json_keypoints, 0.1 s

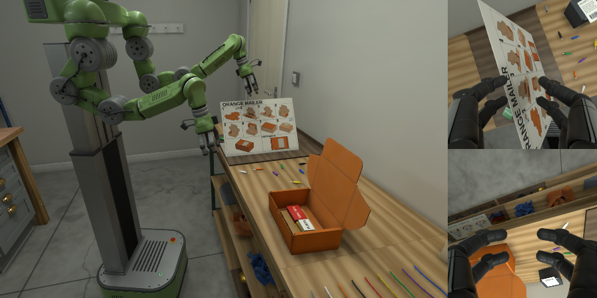R 477 -200 1060, 26 0 -97, 0 100 0, 39, tips 19 -28 131, 18 28 131, -18 28 131, -18 -28 130. L 637 277 1194, 37 5 -93, -6 -100 -8, 47, tips 18 31 147, 18 -31 146, -18 -31 146, -18 32 147. Base. Camera 596 -1058 1464, -8 90 -42, 100 8 -2
{"right": {"points": [445.7, -200.2, 1175.9, 477.0, -230.1, 1060.1, 477.1, -170.8, 1060.0], "thumb": [18.8, -27.6, 130.7], "index": [18.4, 27.6, 130.6], "middle": [-18.4, 27.7, 130.6], "ring": [-18.4, -27.7, 130.4]}, "left": {"points": [591.9, 271.0, 1305.3, 634.6, 243.6, 1191.6, 638.5, 309.9, 1196.6], "thumb": [18.4, 31.4, 146.7], "index": [18.4, -31.2, 146.2], "middle": [-18.4, -31.5, 146.2], "ring": [-18.4, 31.8, 147.0]}, "base": [0.0, 0.0, 0.000]}

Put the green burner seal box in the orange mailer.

{"right": {"points": [446.4, -201.0, 1175.4, 477.7, -230.8, 1059.6, 477.7, -171.1, 1059.6], "index": [18.4, 28.2, 130.8], "middle": [-18.4, 27.9, 130.7], "ring": [-18.4, -27.9, 130.5]}, "left": {"points": [592.9, 270.0, 1305.0, 635.4, 243.0, 1191.1, 639.3, 309.5, 1196.4], "index": [18.4, -32.0, 146.1], "ring": [-18.4, 31.7, 147.0]}, "base": [-15.2, -1.9, 0.062]}
